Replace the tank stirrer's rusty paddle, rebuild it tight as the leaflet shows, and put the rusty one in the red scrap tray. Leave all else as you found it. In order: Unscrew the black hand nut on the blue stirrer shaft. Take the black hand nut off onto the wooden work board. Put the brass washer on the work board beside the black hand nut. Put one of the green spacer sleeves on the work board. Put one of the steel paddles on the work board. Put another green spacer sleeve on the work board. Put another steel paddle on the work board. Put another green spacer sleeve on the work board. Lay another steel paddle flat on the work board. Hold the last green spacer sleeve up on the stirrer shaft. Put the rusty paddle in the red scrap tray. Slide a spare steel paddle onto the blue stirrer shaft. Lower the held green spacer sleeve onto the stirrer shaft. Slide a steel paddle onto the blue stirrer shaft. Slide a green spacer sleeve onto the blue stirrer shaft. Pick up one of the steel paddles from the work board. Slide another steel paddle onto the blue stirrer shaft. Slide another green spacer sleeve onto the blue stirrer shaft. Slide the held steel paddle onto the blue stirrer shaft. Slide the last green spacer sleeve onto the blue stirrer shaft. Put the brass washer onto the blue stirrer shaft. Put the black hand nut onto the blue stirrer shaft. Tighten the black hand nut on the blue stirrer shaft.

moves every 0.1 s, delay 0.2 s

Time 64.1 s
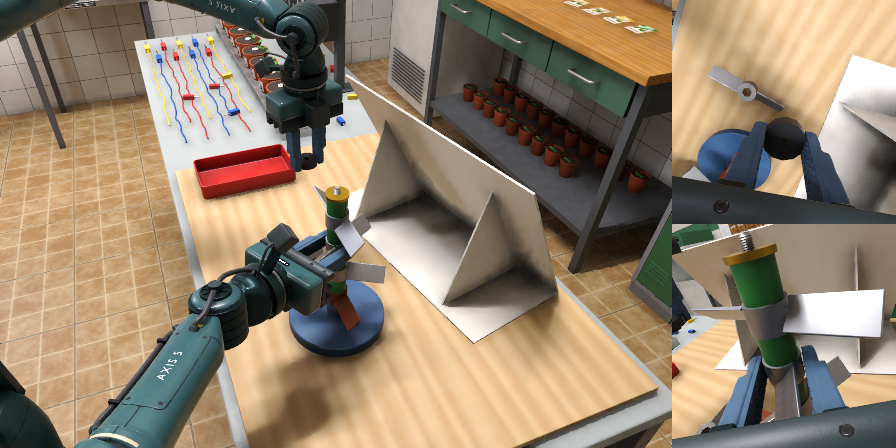C539 R504624386561516578579500438033e448596274 L488627432496600497582505558032e415550447

L494544521
L495546516
L496547511
L498546506
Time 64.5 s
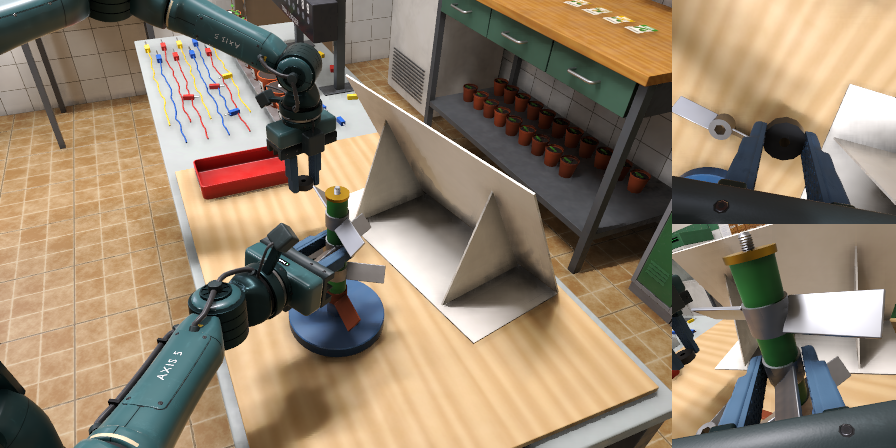C539 R504624386561516578579500438033e448596274 L486646441496600497582505558032e416559448

L499536502
L500524499
L500512499
L500507500
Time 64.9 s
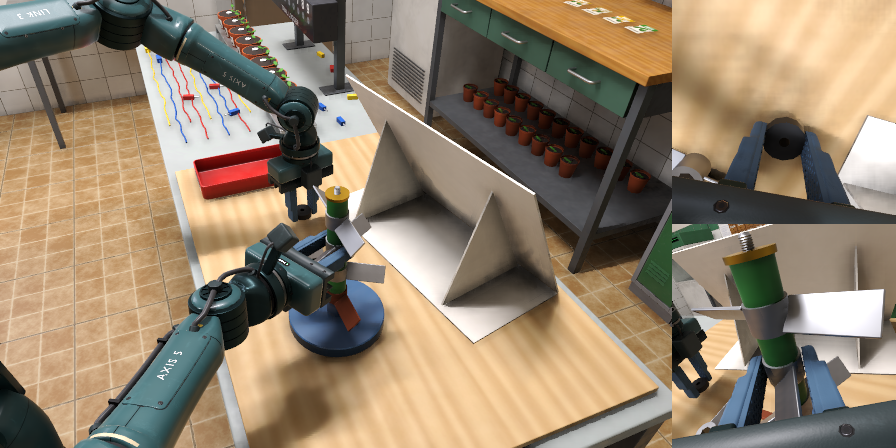C539 R504624386561516578579500438033e448596274 L485663443497600497582505558032e419567446

L501504500
L500503500
hold
hold
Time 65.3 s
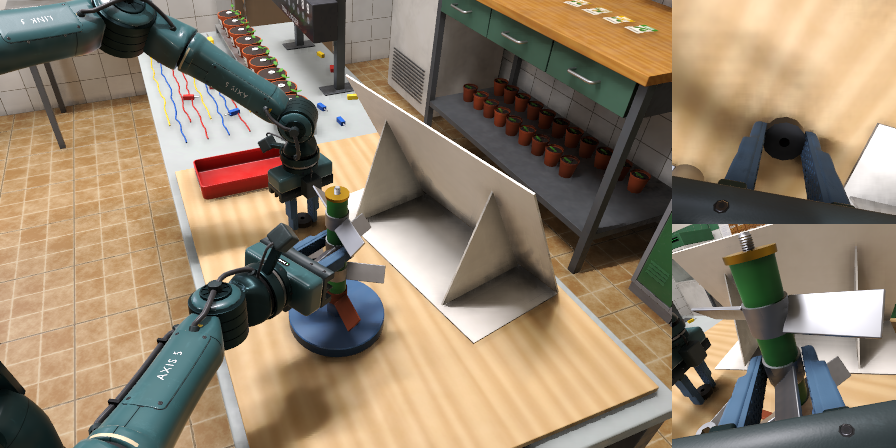C539 R504624386561516578579500438033e447596274 L485665443497600497582505558032e419568445

L500502500
L500500500500500500515
L500500500500500500514
hold
hold
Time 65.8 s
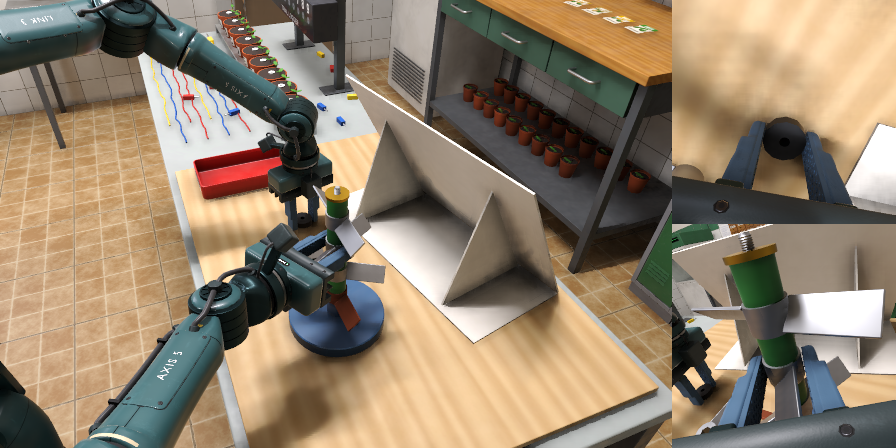C539 R504624386561516578579500438033e448596274 L485665443497600497582505558044e419568445

hold
hold
L500490500
L499478500
L500464498
